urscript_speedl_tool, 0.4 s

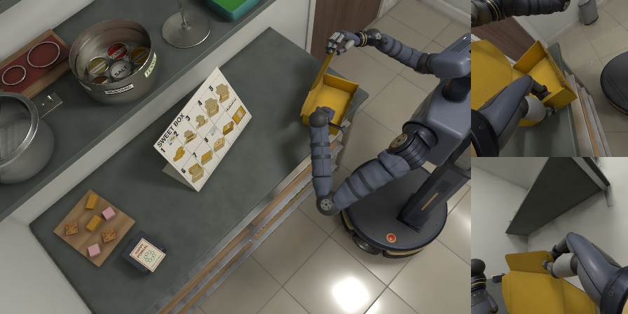R 276 1319 1118, -70 22 -68, -51 -81 27, 0, tips 18 42 123, 17 56 127, 4 51 124, -12 50 121, -28 49 109. L 248 1532 908, -4 100 3, -46 0 -89, 6, tips 14 -36 125, 22 -57 126, 2 -57 124, -10 -39 57, -21 -37 55. Base. Camera 2392, -8 89 45, 100 9 0

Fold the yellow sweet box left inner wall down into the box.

speedl(in_tool([0.000, 0.000, 0.000, -0.01, 0.00, -0.01]), a=5) # right
rq_move(255) # right
set_thumb([-0.007, 0.000, 0.000]) # right
set_index([0.000, 0.003, 0.001]) # right
set_middle([0.000, 0.000, 0.000]) # right
set_ring([0.000, 0.000, 0.000]) # right
set_little([0.000, 0.000, 0.000]) # right
speedl(in_tool([0.000, 0.000, 0.000, 0.00, 0.00, 0.00]), a=5) # left
rq_move(255) # left
set_thumb([0.000, 0.000, 0.000]) # left
set_index([0.000, 0.000, 0.000]) # left
set_middle([0.000, 0.000, 0.000]) # left
set_ring([0.000, 0.000, 0.000]) # left
set_little([0.000, 0.000, 0.000]) # left
set_base([0.000, 0.000, 0.000])
